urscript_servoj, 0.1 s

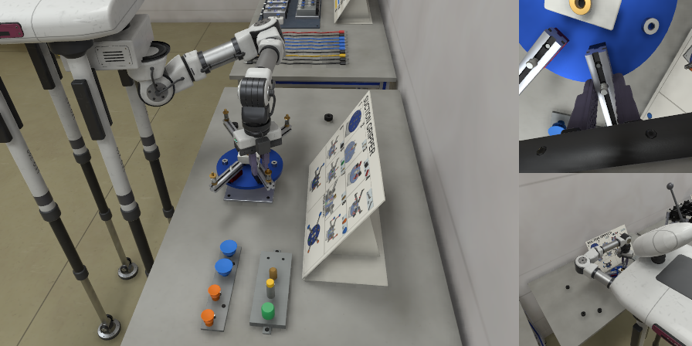R joints -21 104 81 119 73 91 -33, 552 -269 124, 0 0 -100, 92 40 0, 20. Torso joints 610. Base. Camera 607 -1133 820, -5 77 -63, 100 2 -5
servoj([-0.3643, 1.8169, 1.4152, 2.0778, 1.2825, 1.5838, -0.5756])
rq_move(209)
set_torso([0.610])
set_base([0.000, 0.000, 0.0000])

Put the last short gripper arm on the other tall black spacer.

rq_move(168)
set_base([0.000, 0.000, -0.0001])
